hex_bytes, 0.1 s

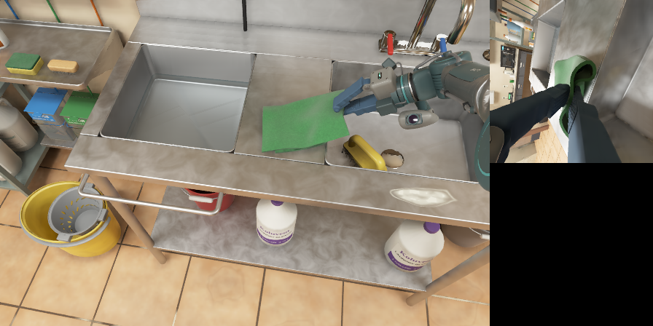R 191 679 571, -80 58 16, 56 82 -12, 4. Camera 1623, -4 85 53, 100 4 0

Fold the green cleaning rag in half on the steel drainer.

7D573C7C27608077FFFFF
